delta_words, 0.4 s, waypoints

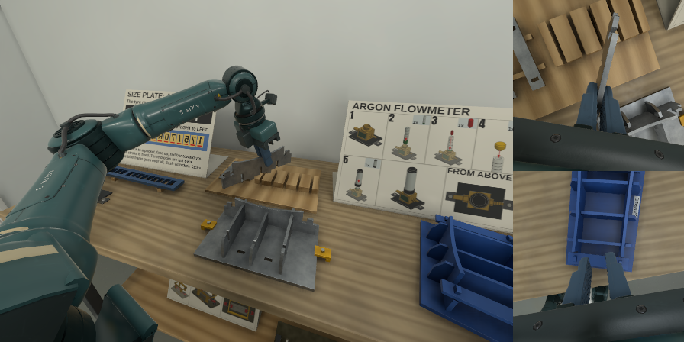R 378 191 166, 11 93 35, 95 1 -31, 20. L 26 234 491, 29 93 23, 61 1 -79, 6. Base. Head 34 28. Camera 366, 0 48 88, 100 0 0

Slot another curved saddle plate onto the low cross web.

R right 0 L left 5 up 2 near 98 tipnear 1 cw 25 tipleft 1 close 6 B500500500
